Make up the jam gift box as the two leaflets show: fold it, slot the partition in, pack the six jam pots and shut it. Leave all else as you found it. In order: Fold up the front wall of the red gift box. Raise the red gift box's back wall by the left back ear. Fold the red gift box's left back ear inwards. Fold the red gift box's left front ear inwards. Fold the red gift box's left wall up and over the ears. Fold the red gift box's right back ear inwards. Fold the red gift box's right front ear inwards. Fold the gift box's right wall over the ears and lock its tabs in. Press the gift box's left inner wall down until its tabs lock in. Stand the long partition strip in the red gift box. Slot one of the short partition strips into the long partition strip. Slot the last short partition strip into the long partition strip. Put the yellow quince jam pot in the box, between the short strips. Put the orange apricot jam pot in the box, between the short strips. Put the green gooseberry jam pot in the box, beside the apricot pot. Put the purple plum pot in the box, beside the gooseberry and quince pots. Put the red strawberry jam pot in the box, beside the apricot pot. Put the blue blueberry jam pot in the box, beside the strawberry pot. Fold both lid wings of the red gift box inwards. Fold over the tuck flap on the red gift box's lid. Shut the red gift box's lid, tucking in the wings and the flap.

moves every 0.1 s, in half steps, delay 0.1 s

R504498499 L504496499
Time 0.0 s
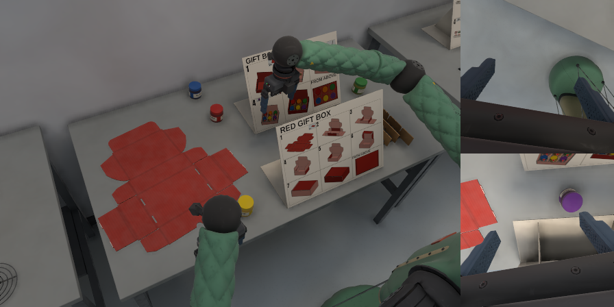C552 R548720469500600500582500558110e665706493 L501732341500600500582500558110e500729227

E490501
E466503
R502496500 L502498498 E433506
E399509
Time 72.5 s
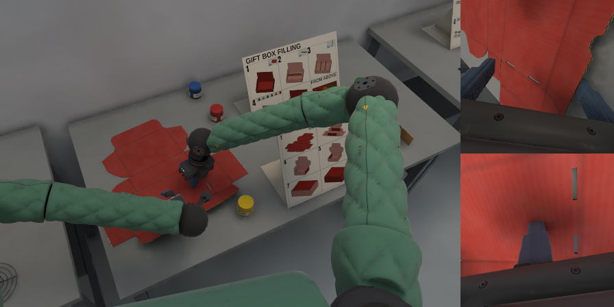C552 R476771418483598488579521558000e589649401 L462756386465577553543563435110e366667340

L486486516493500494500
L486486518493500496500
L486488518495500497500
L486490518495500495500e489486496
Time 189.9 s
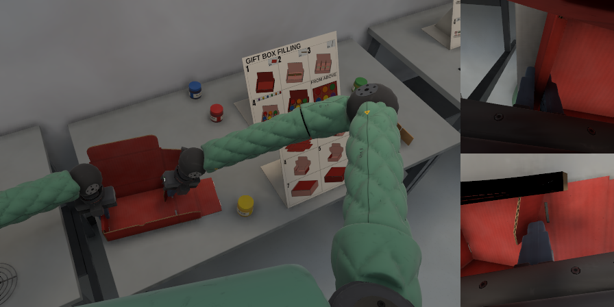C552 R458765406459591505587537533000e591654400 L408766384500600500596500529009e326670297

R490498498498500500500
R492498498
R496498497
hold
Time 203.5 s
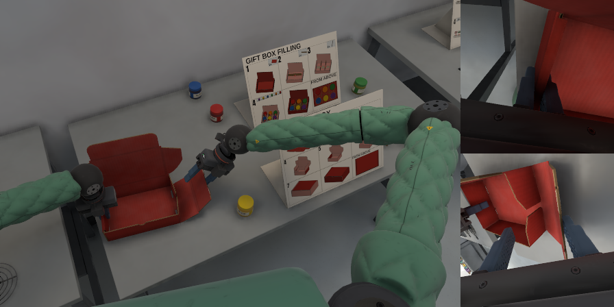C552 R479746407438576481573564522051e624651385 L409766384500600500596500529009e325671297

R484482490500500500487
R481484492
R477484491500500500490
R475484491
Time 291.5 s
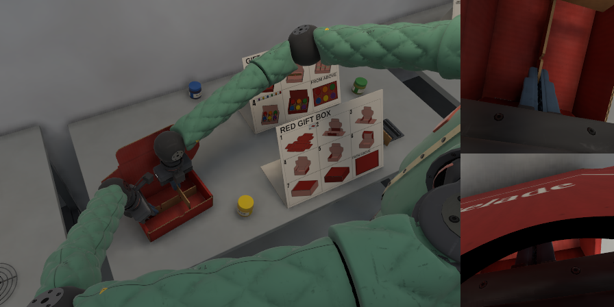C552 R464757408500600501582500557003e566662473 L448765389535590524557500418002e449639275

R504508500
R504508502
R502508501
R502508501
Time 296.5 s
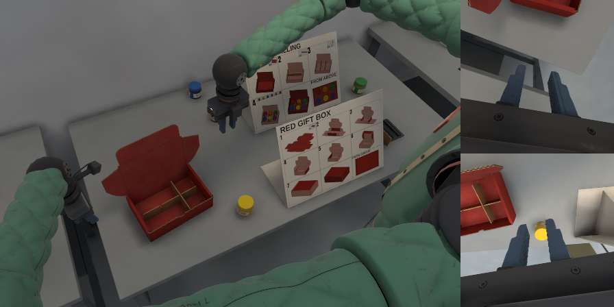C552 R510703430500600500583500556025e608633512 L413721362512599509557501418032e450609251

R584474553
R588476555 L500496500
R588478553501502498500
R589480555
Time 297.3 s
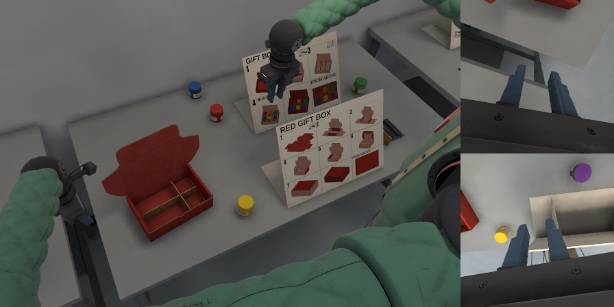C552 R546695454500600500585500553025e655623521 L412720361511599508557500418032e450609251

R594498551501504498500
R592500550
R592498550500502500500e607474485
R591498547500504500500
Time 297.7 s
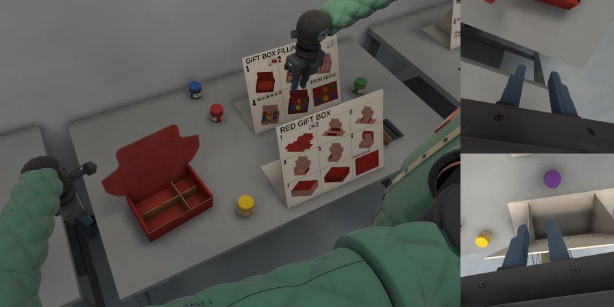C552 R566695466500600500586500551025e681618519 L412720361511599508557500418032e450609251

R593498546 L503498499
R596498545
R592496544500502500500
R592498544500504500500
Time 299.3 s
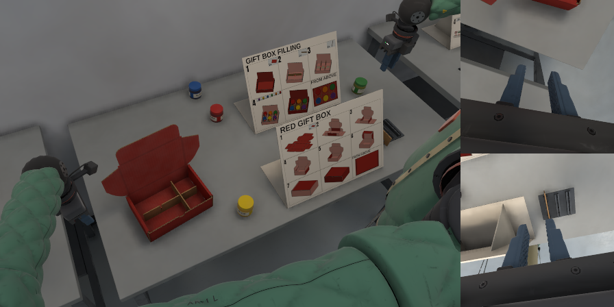C552 R647702496500600500590500544025e758591471 L412720361511599508557500418032e449609252

R567572496
R550582489500502500500
R522588479e474522537
R501592472
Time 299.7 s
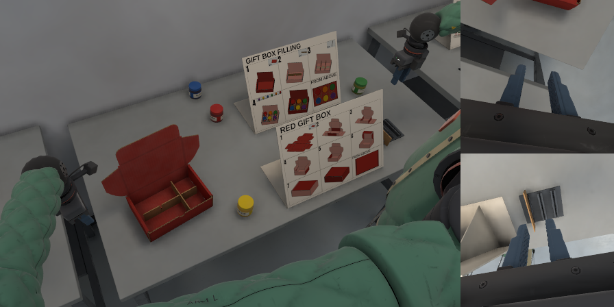C552 R659719495500600499590500543025e757591472 L412720361511599508557500418032e449609252

R487590469
R481592468
R478594471
R482590477
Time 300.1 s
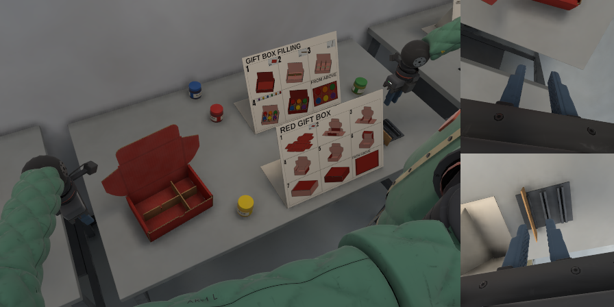C552 R656740489500600499590500543025e745599486 L412720361511599508557500418032e449609252

R490580483
R496568490
R499560493
R500548496
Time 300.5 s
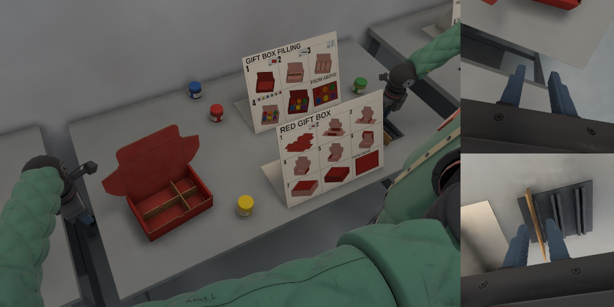C552 R654758486500600499590500543025e734607495 L412720361511599508557500418032e449609252

R502534496
R499520497
hold
hold
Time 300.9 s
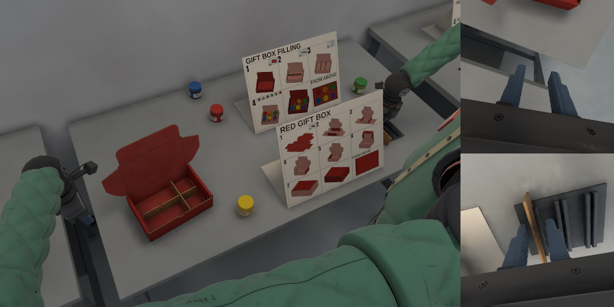C552 R654765486500600499590500543025e730610498 L412720361511599508557500418032e449609252

hold
R502498496
hold
L498500495
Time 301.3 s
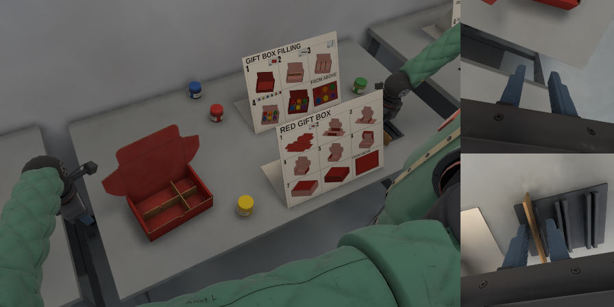C552 R654765486500600499590500543025e730610498 L412720361511599508557500418032e449609252

hold
R499496497
hold
hold
R500500500500500500491
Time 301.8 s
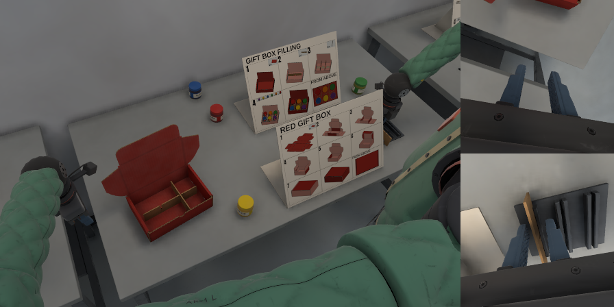C552 R654765486500600499590500543025e730610498 L412721361511599508557500418032e449609252

R498502504500500500476
hold
hold
R504498500
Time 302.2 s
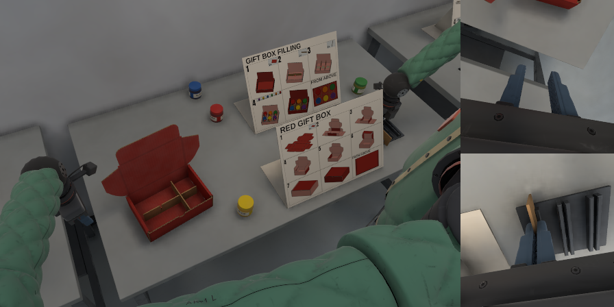C552 R653765487500600499590500544003e730610498 L412721361511599508557500418032e449609252

hold
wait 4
R504492500
R504486500
R505474498
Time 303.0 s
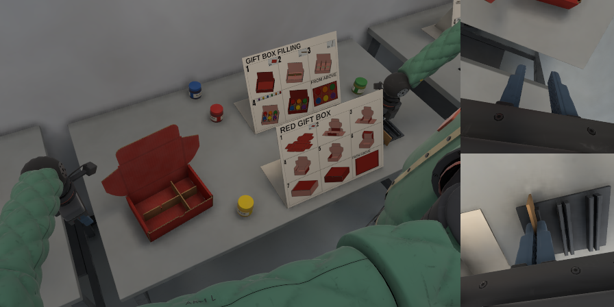C552 R653765487500600499590501544003e730610498 L412721361511599508557500418032e449609252

R507464499
R509464499
R506468501
R506462502e525490482
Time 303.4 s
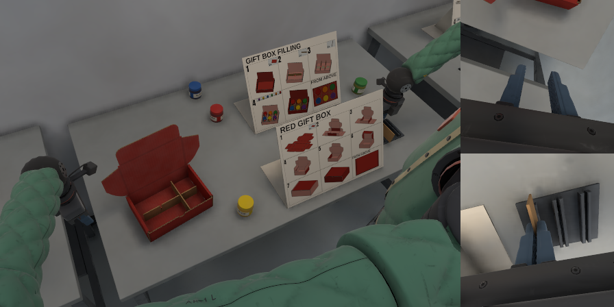C552 R654758487500600499590500543003e735606494 L412720361511599508557500418032e449609252

R508452506
R509440508
R508426512e542472463
R508412517
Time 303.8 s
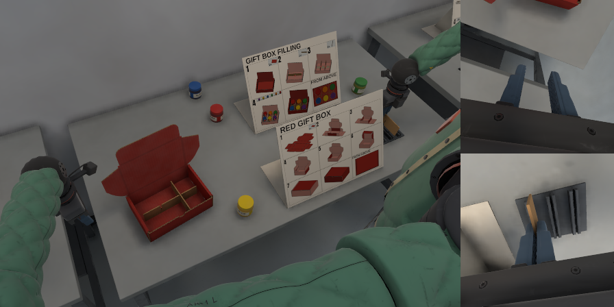C552 R656747489501600499590500543003e744600486 L412720361511599508557500418032e449610251

R509404519
R507400520e545470450
R499400523502500501500 Le496500514
R492402525e531486463
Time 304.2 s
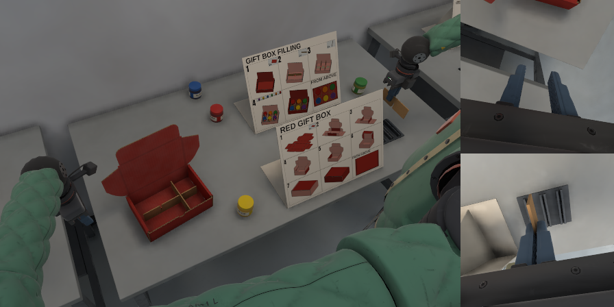C552 R657727494500600500590500543003e755592475 L412721361511599508557500418032e449610251

R485402524
R469410522
R453410519500498500500e493512510
R438420513
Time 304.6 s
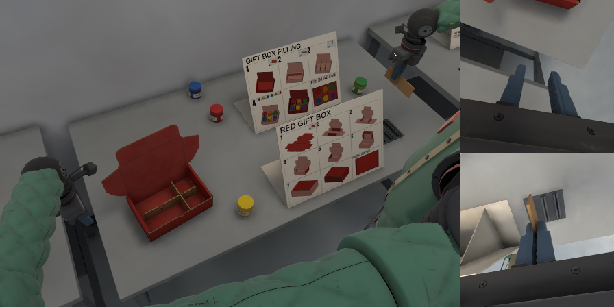C552 R652707499500600500590500543003e759591470 L412721361511599508557500418032e449609252

R428426511
R417440502500498500500
R410452492e441536566
R407470478500498500500 L500496496
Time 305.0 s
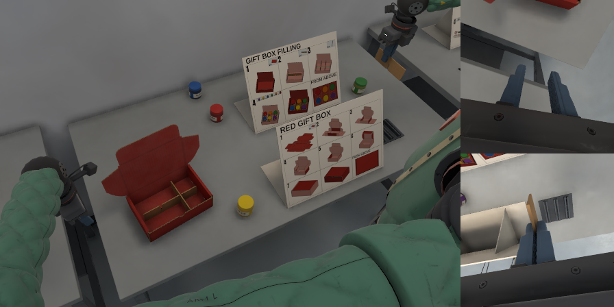C552 R636693501500600500589500545003e751595479 L412721361511599508557500418032e449609252

R406486466500496500500
R408490461500496500500
R410494455500496500500
R410492455
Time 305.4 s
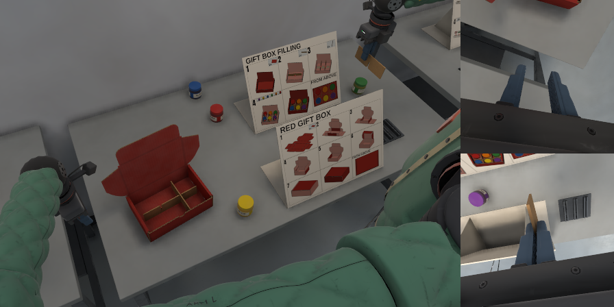C552 R616690494500600500588500547003e735602494 L412720361511599508557500418032e449609251

R408494455499498502500
R407494452499496502500e388530570
R412494452
R410492451500496500500
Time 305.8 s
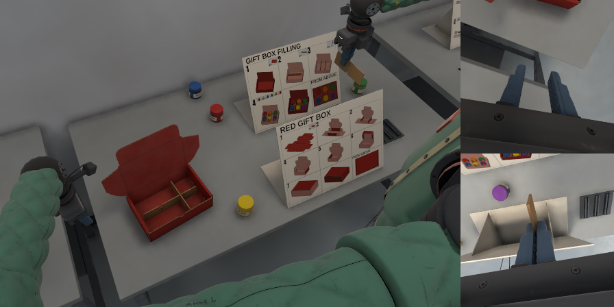C552 R595689485500600500587500549003e715608507 L412720361511599508557500418032e449609251

R413496450
R409496448500498500500
R413496448502498501500
R414496446501496503500
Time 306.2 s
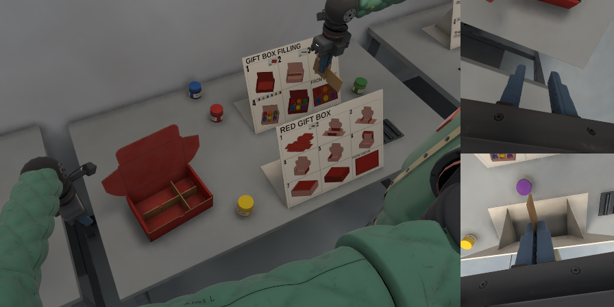C552 R576689475501600500586500550003e690615517 L412721361511599508557500418032e449609251

R414496446e373522527
R415498444500498500500
R418500443500496500500
R414500442
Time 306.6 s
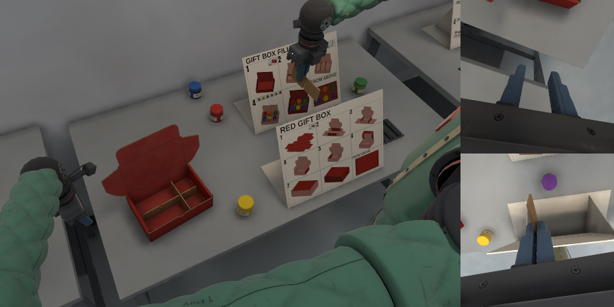C552 R557689463500600500585500552003e665619521 L412721361511599508557500418032e450609251

R413500443e369520501
R416502442
R418506441499498502500
R422510443
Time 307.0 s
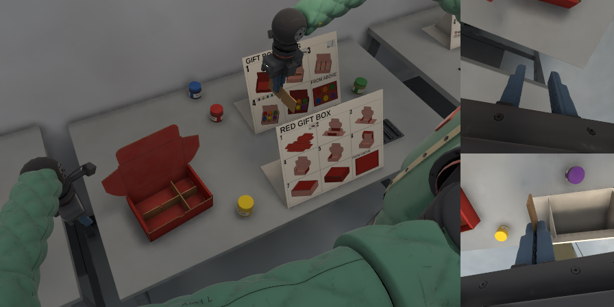C552 R538690451500600500585500553003e639624521 L411721361511599508557500418032e450608251

R421510445
R420510444500498500500
R417512441e381518467
R418514441
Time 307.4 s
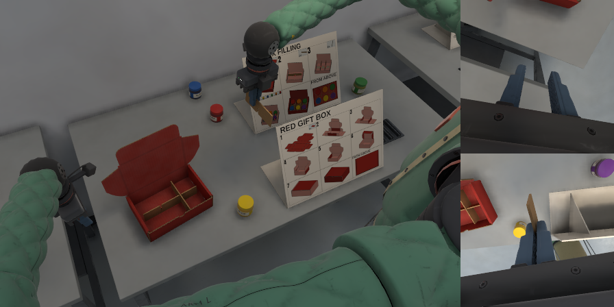C552 R520692438501600500584499555003e615628515 L412721360511599508557500418032e450608251

R420516444501498503500
R421520447
R424522448499498502500
R424524448
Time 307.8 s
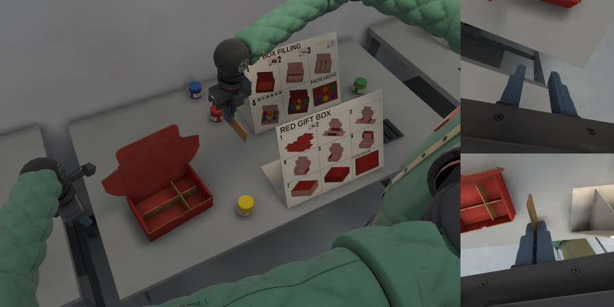C552 R502697426501600500583499555003e595632507 L411721360511599508557500418032e450608251

R422526447499498502500
R421528447
R422530447
R424534448501498503500
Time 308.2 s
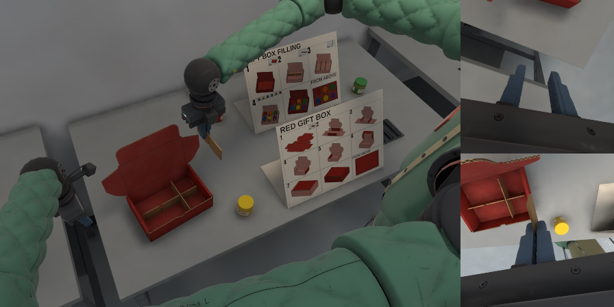C552 R484703415501600500583500556003e578637495 L412721360511599508557500418032e450608251

R425542451
R429550457
R431560462
R436568471
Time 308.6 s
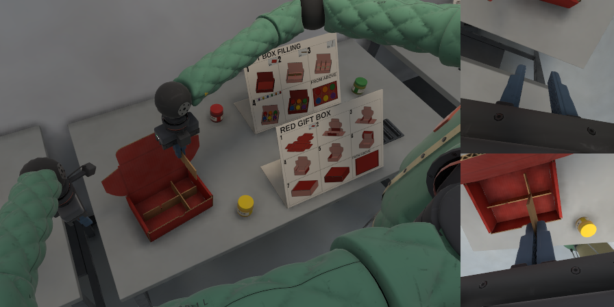C552 R467714404500600500582500557003e564643482 L411721360511599508557500418032e450608251

R442576473
R451584477
R460588483
R472586490
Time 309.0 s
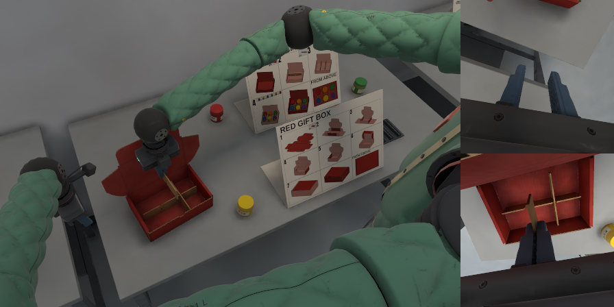C552 R455731399500600500582500557003e556651469 L412721360511599508557500418032e450608251

R480574496
R492564499
R496550498
R498536499
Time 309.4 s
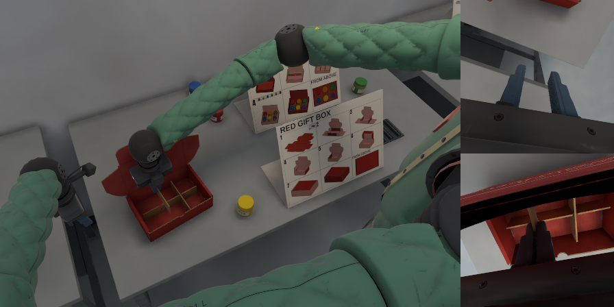C552 R450747397500600500582500557003e554658463 L412721360511599508557500418032e450608251

R498524499
R500512500500500500500
R502502501
hold
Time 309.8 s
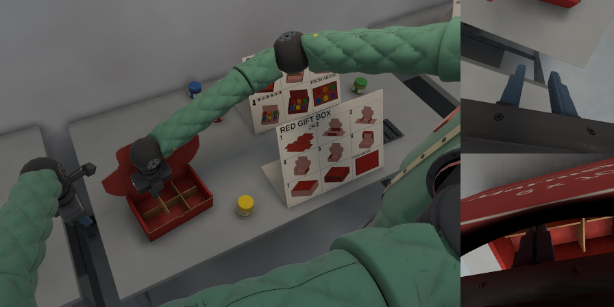C552 R450752397500600500582500557003e553659461 L412721360511599508557500418032e450608251

hold
hold
R504500500
R505504498
R503506497
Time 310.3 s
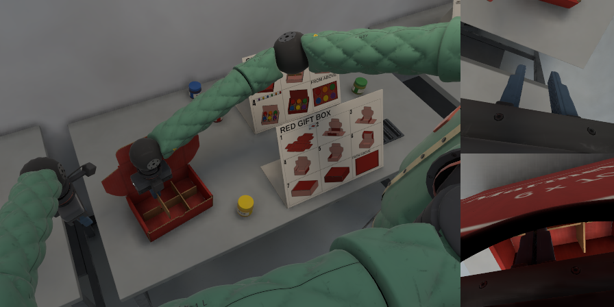C552 R450753397500600500582500557003e554660461 L412721360511599508557500418032e450608251

R503506499
R502508501
R502508501
R504508500
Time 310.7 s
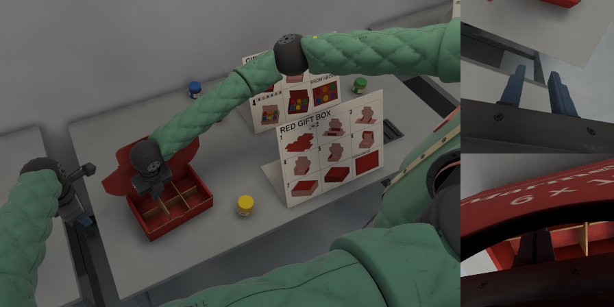C552 R450756397500600500582500557003e553661460 L412721360511599508557500418032e450608251

R504508500
R504508502
R504506502
R502506501
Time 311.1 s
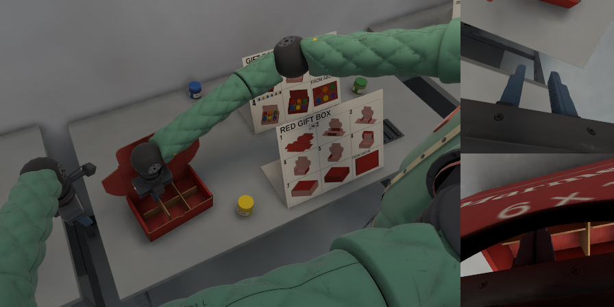C552 R450758397500600500582500557003e554662459 L412721360511599508557500418032e450608251

R502506501
R502508501
R502508501
R503508499
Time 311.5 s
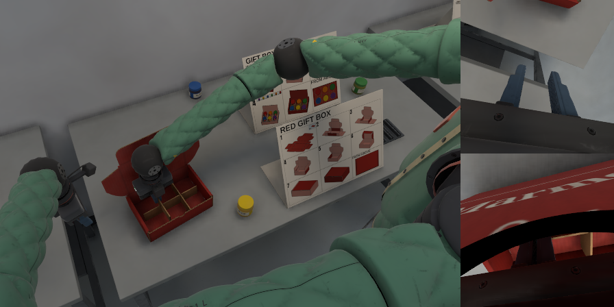C552 R450760397500600500582500557003e554663458 L412721360511599508557500418032e450608251

R503508499
R504508500
R504508500
R504508502
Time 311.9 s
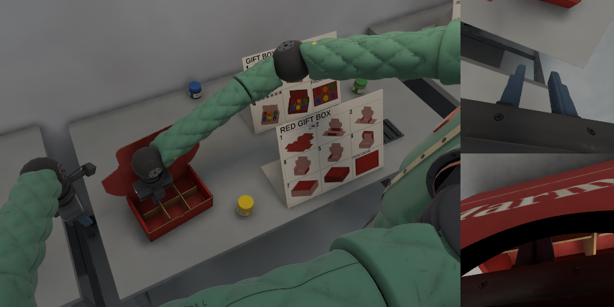C552 R450763397500600500582500557003e554664457 L412721360511599508557500418032e450608251

R502508501
R503508499
R504508500
R504506502
